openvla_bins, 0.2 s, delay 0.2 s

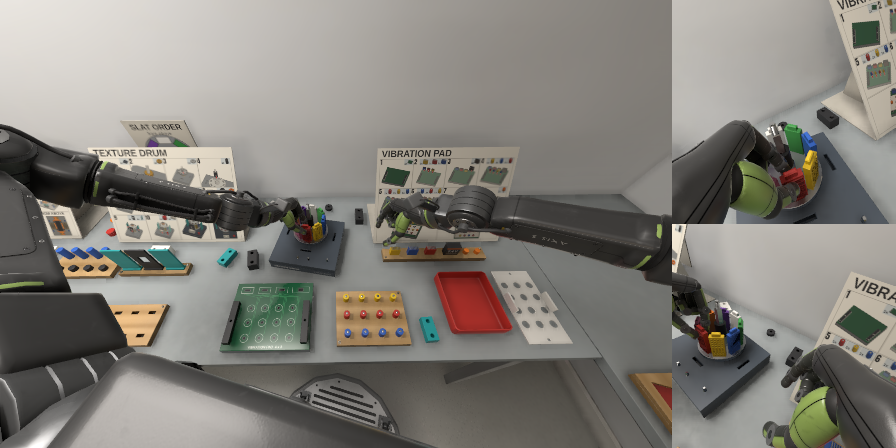R 120 22 573, -41 65 63, -18 -74 65, 28, tips 15 17 124, 15 77 125, 6 43 74, -10 40 66, -21 39 59. L -93 8 643, 43 60 67, -17 79 -59, 1, tips 16 -34 124, 16 -55 126, 6 -45 63, -10 -43 56, -22 -41 51. Base. Camera 610, 0 -66 -75

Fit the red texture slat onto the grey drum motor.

128 128 128 128 128 128 74 128 128 128 128 128 128 128 128 128 128 128 128 128 128 128 128 130 130 128 128 128 0 128 128 128 128 128 128 128 128 128 128 128 128 128 128 128 128 128 128
